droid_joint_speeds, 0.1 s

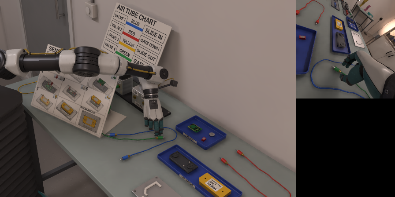R joints -37 107 53 -88 80 -61, 266 -728 909, 2 -2 -100, -83 -56 0, 27, tips 15 25 124, 24 67 125, 6 67 125, -10 40 66, -21 39 59. Torso joints 305. Base. Camera -880 -1174 1858, 77 33 -54, 41 -91 4

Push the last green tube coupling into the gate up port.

[-0.86, 0.25, -0.36, 0.73, -0.49, -0.14, 0.72, 0.000, 0.000, 0.000, 0.000, 0.000, 0.000, 0.000, 0.000, 0.000, 0.000, 0.000, 0.000, 0.000, 0.000, 0.000, 0.000, 0.000, 0.000, 0.00]
